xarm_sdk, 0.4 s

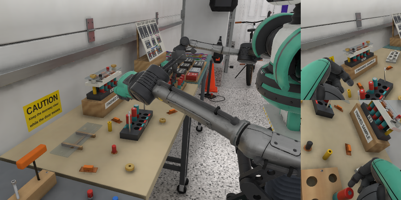R 495 -398 917, 0 0 -100, 71 71 0, 17, tips 15 24 124, 15 69 126, 7 43 74, -10 40 66, -21 39 60. L 469 175 1051, 1 -65 -76, -82 43 -37, 21, tips 15 -22 124, 15 -72 126, 7 -43 74, -10 -41 66, -22 -39 59. Base. Camera 278 766 1298, 24 -89 -38, -96 -27 0
right.set_servo_cartesian([495.3, -398.2, 917.0, -179.9, -0.2, 135.2])
right.set_gripper_position(151)
right.move_thumb(15.5, 24.1, 124.1)
right.move_index(15.0, 69.3, 125.7)
right.move_middle(6.7, 43.1, 73.8)
right.move_ring(-9.7, 39.8, 66.2)
right.move_little(-20.9, 38.7, 59.8)
left.set_servo_cartesian([469.3, 174.8, 1051.0, -154.0, -31.8, -132.2])
left.set_gripper_position(182)
left.move_thumb(14.8, -22.2, 124.5)
left.move_index(15.4, -72.0, 125.9)
left.move_middle(6.6, -43.5, 73.9)
left.move_ring(-9.9, -40.8, 66.2)
left.move_little(-21.6, -39.0, 59.3)
base.move(0.0, 0.0, 0.0)

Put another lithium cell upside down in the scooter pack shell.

right.set_servo_cartesian([494.0, -398.2, 915.1, -179.9, -0.2, 135.1])
right.set_gripper_position(78)
right.move_thumb(14.8, 29.7, 124.1)
right.move_index(15.0, 62.3, 125.3)
right.move_middle(6.6, 43.2, 74.1)
right.move_ring(-9.8, 39.8, 66.1)
right.move_little(-20.7, 38.6, 59.8)
left.set_servo_cartesian([474.3, 142.8, 1060.2, -143.0, -40.8, -138.8])
left.set_gripper_position(185)
left.move_thumb(14.7, -22.3, 124.5)
left.move_middle(6.6, -43.5, 74.1)
left.move_ring(-9.9, -40.7, 65.8)
left.move_little(-21.2, -39.1, 58.9)
